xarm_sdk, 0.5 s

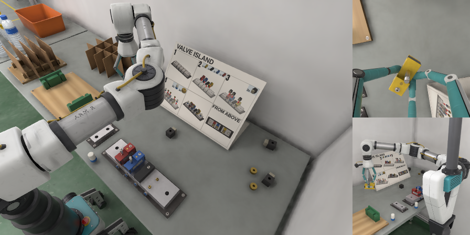R 612 54 111, 1 0 -100, 76 -65 1, 18, tips 0 -30 199, 3 7 196, -6 6 196. Base. Camera 172 -570 696, 51 42 -75, 65 -76 2
arm.set_servo_cartesian([611.6, 53.6, 111.2, 179.5, -0.3, 49.2])
arm.set_gripper_position(87)
arm.move_thumb(0.0, -30.0, 198.8)
arm.move_index(3.5, 6.5, 196.2)
arm.move_middle(-5.9, 6.3, 196.1)
base.move(0.0, 0.0, 0.0)

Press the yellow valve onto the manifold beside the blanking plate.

arm.set_servo_cartesian([553.1, -3.5, 132.8, 179.8, 0.2, 8.1])
arm.set_gripper_position(94)
arm.move_thumb(0.0, 7.4, 185.7)
arm.move_index(-4.3, -22.1, 186.0)
arm.move_middle(0.1, -19.7, 188.1)
base.move(-0.2, 0.0, 0.0)
